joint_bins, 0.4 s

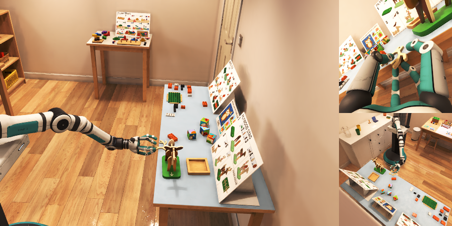R joints -46 95 45 -126 64 -32, 752 462 5, 100 -1 0, 0 0 -100, 26, tips 0 -19 147, 48 -16 147, 13 18 147, -13 18 146, -48 -16 147. Torso joints 644. Base. Camera 832 -856 1048, 0 85 -52, 100 3 5

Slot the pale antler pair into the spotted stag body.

129 131 121 129 126 125 43 128 128 128 128 128 128 128 128 128 128 128 128 128 128 128 128 128 128 128
